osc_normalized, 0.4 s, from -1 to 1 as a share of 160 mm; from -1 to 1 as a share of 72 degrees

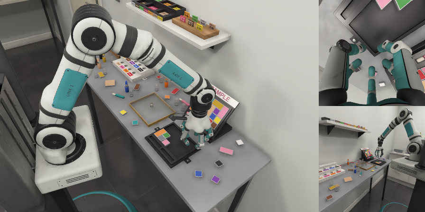R 548 -53 78, -1 0 -100, 97 23 -1, 52, tips 0 -34 146, 32 -10 147, 20 28 147, -20 27 146, -32 -11 147. Base. Camera 198 -593 826, 25 70 -67, 94 -34 0

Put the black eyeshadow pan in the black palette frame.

[0.310, -0.449, -0.059, 0.001, -0.009, -0.028, 0.34, 0.000, 0.000, 0.000, 0.000, 0.000, 0.000, 0.000, 0.000, 0.000, 0.000, 0.000, 0.000, 0.000, 0.000, 0.000, 0.000, 0.000, 0.000]
